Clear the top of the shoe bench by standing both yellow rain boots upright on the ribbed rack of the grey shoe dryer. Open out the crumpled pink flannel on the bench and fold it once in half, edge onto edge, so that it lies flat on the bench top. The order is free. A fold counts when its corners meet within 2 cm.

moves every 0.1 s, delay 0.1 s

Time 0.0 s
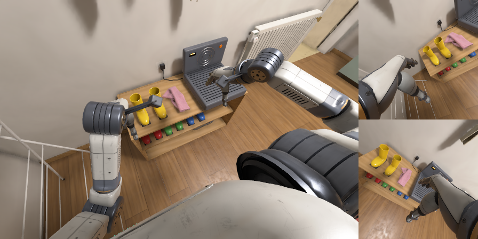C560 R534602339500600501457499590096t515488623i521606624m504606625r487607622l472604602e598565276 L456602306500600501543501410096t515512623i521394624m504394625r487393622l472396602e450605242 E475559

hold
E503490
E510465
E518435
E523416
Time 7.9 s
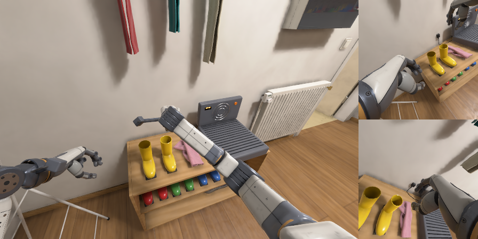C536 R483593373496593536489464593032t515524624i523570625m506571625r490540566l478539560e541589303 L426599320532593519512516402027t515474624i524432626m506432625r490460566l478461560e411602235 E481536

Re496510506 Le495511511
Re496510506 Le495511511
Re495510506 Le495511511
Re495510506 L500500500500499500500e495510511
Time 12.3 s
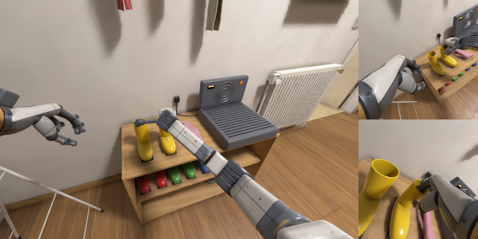C536 R480606383495593536488464593015t515531624i524561626m506561625r490540566l478539560e537591304 L428565319532593520514516402027t515474624i524432626m506432625r490460566l478461560e407584254 E481536

Rt500503501m500501500
R500499500t500503501
R500491500t499504500
R500480500t499506500
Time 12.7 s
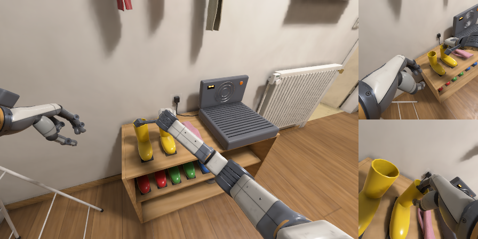C536 R480606383496593535488464593012t516534625i524562626m506561625r490540566l478539560e537591304 L428565319532593520514516402027t515474624i524432626m506432625r490460566l478461560e407584254 E481536

R501468500t500506500e500486510
R504460501t500505500e501481512
R511459503t500504498i500496499m500497499
R518463505t501512495i499492498m500492497r500500498l501500498
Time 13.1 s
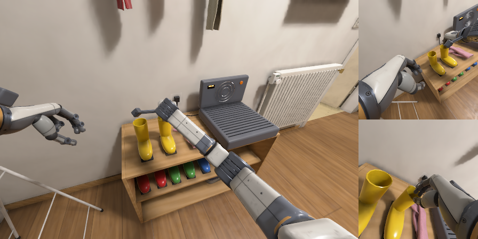C536 R481593383495593536488464593006t515541625i524562626m506561625r490540566l478539560e537585307 L428565319532593520514516402027t515474624i524432626m506432625r490460566l478461560e407583254 E481536

R519472506t500501500i500495500m500495500r500500499l501500500
R514482504i500497501m500497501r500500501
R508492502i500497501m500497501r500500501l500500501
R502497501i500495500m500496500
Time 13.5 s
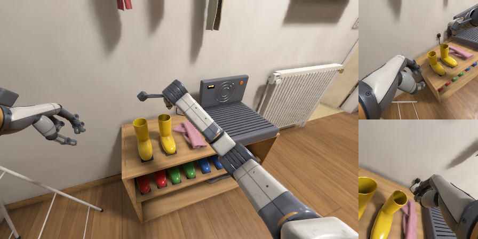C536 R488581385496593535488464593000t515544624i524557625m506556625r490540566l479539559e540580310 L428565320532593520514516402027t515474624i524432626m506432625r490460566l478461560e407583254 E481536

Ri500494500m500495500
R500500500t501511496i499494498m500495498r500500498l500500499
R500501500t502517493i498493496m500494496l500500498
R497505499t501508496i500502499m500500497
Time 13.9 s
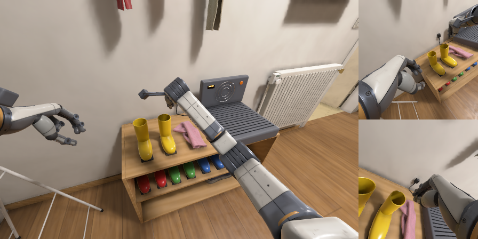C536 R488580385495593536488464593000t515543624i524552626m506552625r490540566l479539560e540580310 L428565319532593520514516402027t515474624i524432626m506432625r490460566l478461560e407583254 E481536

R493510499t500491500i501509501m500511500r500500501l501500500
R491512499t500479501i500515500m500515500l500500501
R491513499i500512500m500513501
R491513498t500485501i500510500m500509501
